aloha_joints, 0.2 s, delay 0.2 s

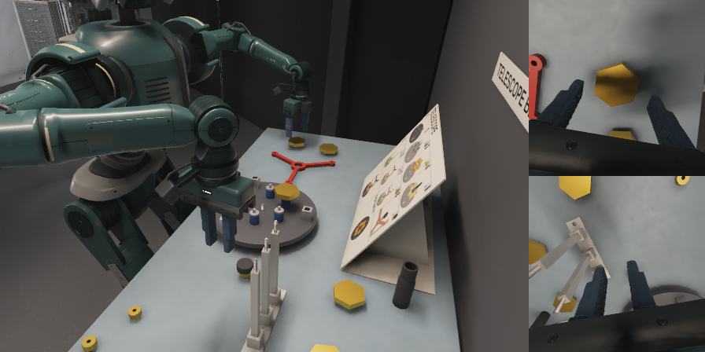R joints 115 70 -113 116 -83 87 -36, 397 -321 982, 1 -2 -100, -99 17 -1, 26. L joints 105 94 -122 113 -97 75 -4, 325 456 861, 0 -1 -100, 40 92 -1, 78. Torso joints 385. Base. Camera 622 -753 1382, -28 82 -50, 94 33 1
[1.832, 1.644, -2.123, 1.973, -1.697, 1.308, -0.063, 0.71, 2.007, 1.216, -1.980, 2.025, -1.456, 1.513, -0.627, 0.23, 0.385, 0.000, 0.000, 0.000]

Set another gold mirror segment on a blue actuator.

[1.786, 1.607, -2.157, 1.945, -1.711, 1.229, -0.041, 0.71, 2.006, 1.215, -1.980, 2.025, -1.456, 1.513, -0.627, 0.23, 0.385, 0.000, 0.000, 0.000]
